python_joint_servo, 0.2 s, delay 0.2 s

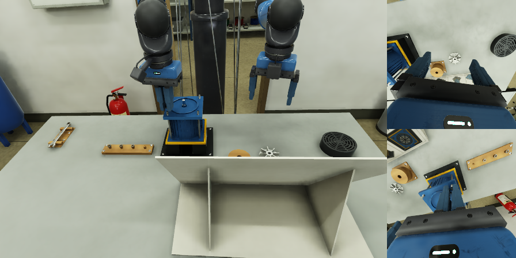R joints -12 14 91 0 -105 -156, 511 -125 183, 0 0 -100, -20 -98 0, 9. L joints -7 5 101 0 -105 -13, 460 171 169, 0 0 -100, 34 94 0, 94. Torso joints 840. Camera 1042 -4 525, -78 -7 -63, -5 100 -6
right.servo_j([-0.207, 0.245, 1.584, 0.001, -1.831, -2.729])
right.gripper.move(0.009)
left.servo_j([-0.117, 0.080, 1.754, 0.001, -1.834, -0.228])
left.gripper.move(0.094)
torso.move(0.840)

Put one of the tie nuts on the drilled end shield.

right.servo_j([-0.207, 0.244, 1.564, 0.001, -1.811, -2.812])
right.gripper.move(0.008)
